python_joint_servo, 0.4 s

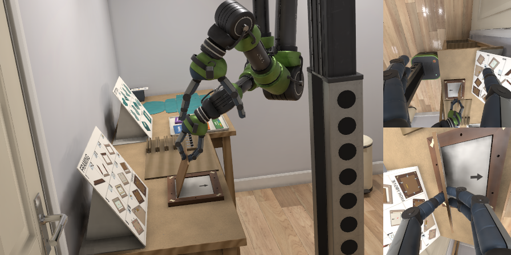R joints -54 -4 88 -59 -58 -100, 427 56 929, 34 0 -94, -94 6 -34, 0, tips 0 -10 145, 12 6 146, -12 7 146. L joints 54 6 129 37 -108 137, 358 497 1192, 2 2 -100, 99 -14 2, 126, tips 0 75 145, 12 -74 147, -12 -74 147. Torso joints 828. Base. Camera 447 1669 1502, -3 -96 -28, -99 6 -11
right.servo_j([-0.943, -0.076, 1.527, -1.025, -1.004, -1.749])
right.gripper.move(0.000)
right.move_thumb(0.000, -0.010, 0.145)
right.move_index(0.012, 0.006, 0.146)
right.move_middle(-0.012, 0.007, 0.146)
left.servo_j([0.947, 0.102, 2.250, 0.646, -1.879, 2.399])
left.gripper.move(0.126)
left.move_thumb(0.000, 0.075, 0.145)
left.move_index(0.012, -0.074, 0.147)
left.move_middle(-0.012, -0.074, 0.147)
torso.move(0.828)
base.move(0.000, 0.000, 0.000)

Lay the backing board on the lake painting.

right.servo_j([-0.977, -0.090, 1.505, -1.145, -1.002, -1.635])
right.move_thumb(0.000, 0.002, 0.140)
right.move_index(0.012, -0.006, 0.141)
right.move_middle(-0.012, -0.002, 0.142)
